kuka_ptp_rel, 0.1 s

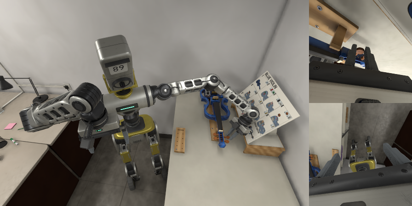R joints 130 19 -87 74 -55 114 -116, 397 -73 495, 0 0 -100, 0 -100 0, 110. L joints 45 92 -76 61 132 -82 49, 264 585 84, 1 -49 -87, 100 3 0, 21. Torso joints 486. Base. Camera 732 42 931, -74 13 -66, 25 96 -9

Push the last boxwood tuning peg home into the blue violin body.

L: PTP_REL {A1 -0.21, A2 0.54, A3 -0.23, A4 0.93, A5 0.32, A6 0.53, A7 0.07}
L: GRIP(0.4)
